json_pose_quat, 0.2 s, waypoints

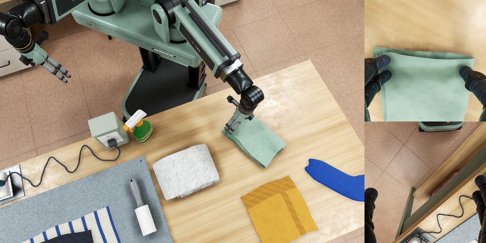R 440 -170 1136, 0 0 -100, 0 100 0, 126, tips 0 -75 146, 12 74 147, -12 74 147. L 256 539 910, 1 -2 -100, -92 39 -2, 92, tips 0 55 145, 12 -54 146, -12 -54 146. Camera 700 507 2008, -30 -16 -94, -41 91 -2
{"right": {"position": [0.440, -0.170, 1.136], "rotation": [0.000, 0.000, 1.000, 0.000], "gripper": 0.126, "thumb": [0.000, -0.075, 0.146], "index": [0.012, 0.074, 0.147], "middle": [-0.012, 0.074, 0.147]}, "left": {"position": [0.256, 0.539, 0.910], "rotation": [0.000, 0.553, -0.833, 0.010], "gripper": 0.092, "thumb": [0.000, 0.055, 0.145], "index": [0.012, -0.054, 0.146], "middle": [-0.012, -0.054, 0.146]}}

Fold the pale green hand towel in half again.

{"left": {"position": [0.256, 0.538, 0.909], "gripper": 0.093, "thumb": [0.000, 0.056, 0.146], "index": [0.012, -0.056, 0.147], "middle": [-0.012, -0.055, 0.147]}}
